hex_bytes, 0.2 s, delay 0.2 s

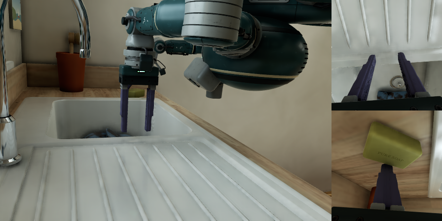R -155 194 1199, -55 83 7, -12 1 -99, 0. L -55 187 612, 0 100 0, -94 0 -33, 45. Camera 395, 2 23 97, 100 -7 0

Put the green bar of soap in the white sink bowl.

80F7FD7F68038137FDFFF800800800800800800714
